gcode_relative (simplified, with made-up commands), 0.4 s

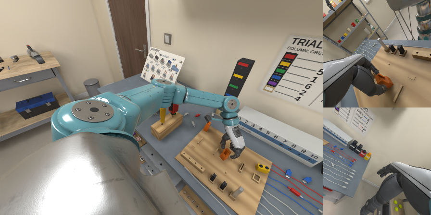R 369 -449 405, 0 0 -100, 100 0 0, 96, tips 15 -12 123, 21 106 124, 4 106 125. L 495 189 68, 0 0 -100, 10 99 0, 23, tips 15 -21 124, 15 -73 125, 6 -43 74. Base. Head 61 40. Camera 87 74 584, 37 67 -65, 87 -49 0

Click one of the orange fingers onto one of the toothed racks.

T2 G91 G1 X-0.2 Y-0.1 Z-0.4 A0.0 B0.0 C0.0 S14.7
T2 M100 (thumb) 0.0 -6.9 -0.2
T2 M100 (index) 0.1 3.5 -0.2
